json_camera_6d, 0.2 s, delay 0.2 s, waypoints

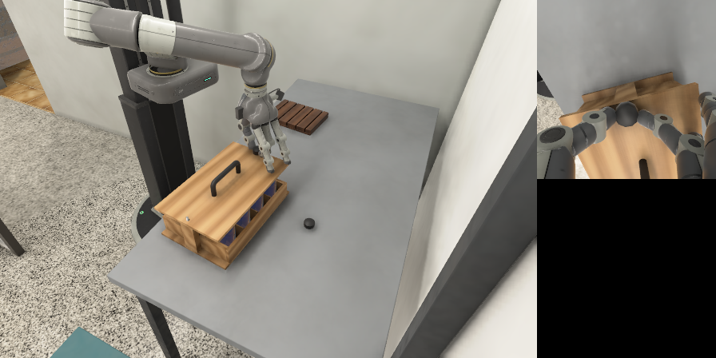R -35 -95 1018, 0 76 66, 65 50 -57, 25, tips 0 -25 175, 30 99 175, 0 23 177, -30 97 176. Base. Camera 741, 0 -75 -66
{"arm": {"position": [-0.035, -0.095, 1.018], "rotation": [0.760, -0.423, 0.493, 0.650, 0.500, -0.572], "gripper": 0.025, "thumb": [0.000, -0.025, 0.175], "index": [0.030, 0.099, 0.175], "middle": [0.000, 0.023, 0.177], "ring": [-0.030, 0.097, 0.176]}, "base": [0.000, 0.000, 0.000]}

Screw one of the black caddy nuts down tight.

{"arm": {"position": [-0.034, -0.095, 1.018], "rotation": [0.886, -0.302, 0.353, 0.464, 0.582, -0.667], "gripper": 0.010, "thumb": [0.000, -0.002, 0.165], "index": [0.030, 0.099, 0.175], "middle": [0.000, -0.013, 0.160], "ring": [-0.030, 0.097, 0.176]}, "base": [0.000, 0.000, 0.000]}
